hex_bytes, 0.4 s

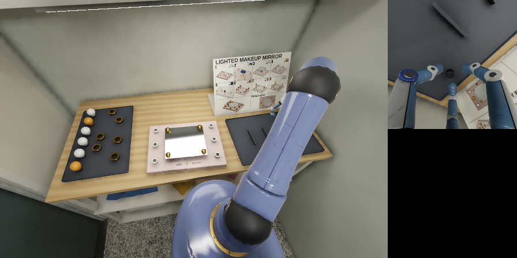R 434 620 548, -3 100 8, -34 -8 94, 39, tips 0 -28 146, 24 14 147, -24 14 146. Base. Camera 706, 0 80 60, 100 0 0

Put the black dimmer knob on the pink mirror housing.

64689D95F7D580D831B8D800800800800800800800800800800800800
